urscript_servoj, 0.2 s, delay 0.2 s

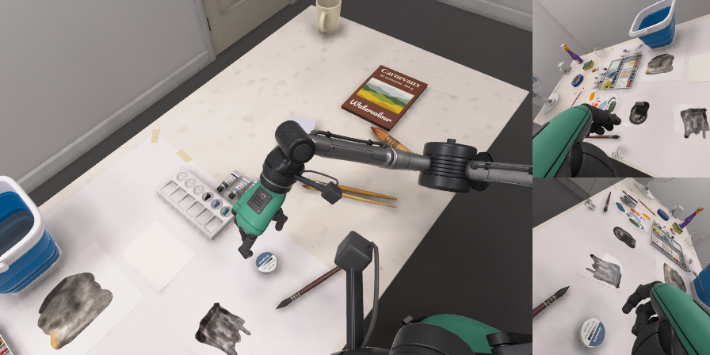R joints 51 38 -12 85 63 -86 -28, 607 -295 86, 1 2 -100, 76 65 2, 43, tips 15 7 119, 15 87 120, 6 44 72, -9 39 62, -21 38 56. L joints 89 -2 -38 79 25 -112 42, 594 -21 295, 0 0 -100, -100 0 0, 96, tips 15 12 123, 21 -106 124, 4 -106 125, -13 -107 122, -28 -104 102. Torso joints 189. Camera 560 2 737, 5 -56 -82, -100 4 -9
servoj([0.8894, 0.6606, -0.2024, 1.4920, 1.0931, -1.5031, -0.4968]) # right
rq_move(141) # right
set_thumb([0.015, 0.007, 0.119]) # right
set_index([0.015, 0.087, 0.120]) # right
set_middle([0.006, 0.044, 0.072]) # right
set_ring([-0.009, 0.039, 0.062]) # right
set_little([-0.021, 0.038, 0.056]) # right
servoj([1.5602, -0.0312, -0.6712, 1.3798, 0.4363, -1.9597, 0.7291]) # left
rq_move(0) # left
set_thumb([0.015, 0.012, 0.123]) # left
set_index([0.021, -0.106, 0.124]) # left
set_middle([0.004, -0.106, 0.125]) # left
set_ring([-0.013, -0.107, 0.122]) # left
set_little([-0.028, -0.104, 0.102]) # left
set_torso([0.189])

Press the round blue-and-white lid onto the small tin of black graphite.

servoj([0.9527, 0.7091, -0.1660, 1.4557, 1.1421, -1.5784, -0.5293]) # right
set_thumb([0.015, 0.007, 0.120]) # right
set_middle([0.006, 0.044, 0.073]) # right
set_ring([-0.010, 0.040, 0.065]) # right
set_little([-0.021, 0.038, 0.059]) # right
